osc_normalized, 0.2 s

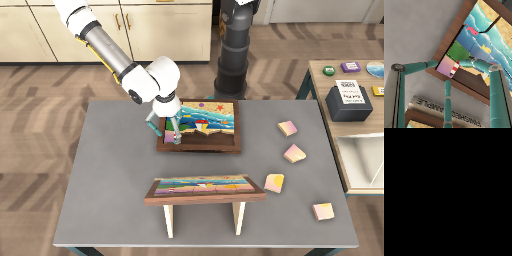R 240 -463 867, 0 0 -100, 53 85 0, 59, tips 0 -35 199, 32 19 199, -31 18 200. Base. Camera 767 -687 1734, -48 29 -83, 53 85 -2

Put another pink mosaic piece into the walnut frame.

[0.035, 0.074, 0.049, 0.001, -0.001, 0.149, 0.31, 0.000, -0.008, 0.000, -0.001, -0.006, 0.000, 0.000, 0.000, 0.000, 0.000, 0.000, 0.000]
